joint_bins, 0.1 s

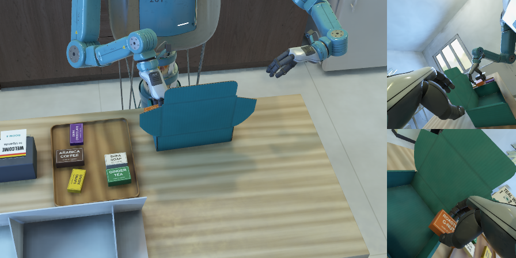R joints 30 13 -34 120 9 -98 29, 463 -96 921, 0 0 -100, 98 19 0, 43, tips 15 19 124, 23 76 125, 4 77 125. L joints 25 57 -16 87 137 -70 -68, 456 275 1008, 4 -71 -71, -38 64 -66, 47, tips 15 -15 125, 21 -78 126, 4 -78 125. Torso joints 324. Base. Camera 1735 -355 2222, -66 19 -73, 23 97 5

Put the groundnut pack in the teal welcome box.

139 123 110 119 124 124 148 75 128 128 128 128 128 128 128 128 128 128 128 128 128 128 128 128 124 128 128 128 128 128 128 128 128 128 128 128 128 128
